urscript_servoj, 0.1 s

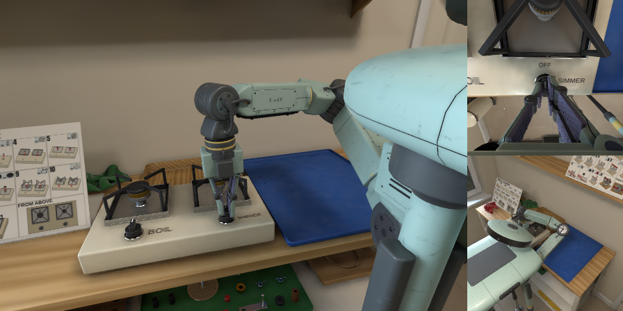R joints 10 114 -69 119 -58 96 112, 424 307 105, 0 -2 -100, 5 -100 2, 9. Torso joints 583. Base. Camera -73 353 443, 91 -13 -39, -15 -99 -4
servoj([0.1740, 1.9981, -1.2005, 2.0842, -1.0109, 1.6755, 1.9620])
rq_move(236)
set_torso([0.583])
set_base([0.000, 0.000, 0.0000])

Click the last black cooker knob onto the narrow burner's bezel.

servoj([0.1751, 1.9977, -1.2005, 2.0866, -1.0105, 1.6745, 1.9629])
rq_move(204)
set_base([0.000, 0.000, -0.0001])
